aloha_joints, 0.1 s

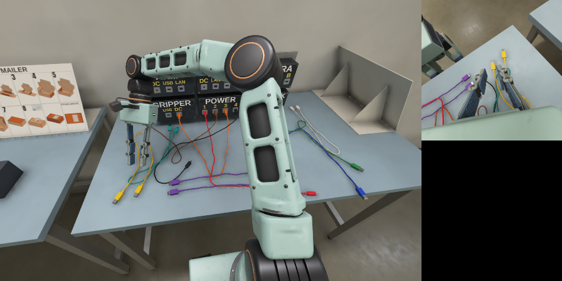R joints 7 48 57 80 -7 86 -113, 385 313 116, -54 20 -82, 35 94 0, 29. Torso joints 270. Base. Head -8 45. Camera 0 124 558, 70 -10 -71, -14 -99 0
[0.115, 0.843, 0.994, 1.399, -0.122, 1.494, -1.973, 0.21, 0.270, 0.000, 0.000, 0.000, -0.139, 0.787]

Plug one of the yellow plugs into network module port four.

[0.119, 0.853, 0.983, 1.502, -0.125, 1.380, -1.960, 0.21, 0.269, 0.000, 0.000, 0.000, -0.140, 0.789]
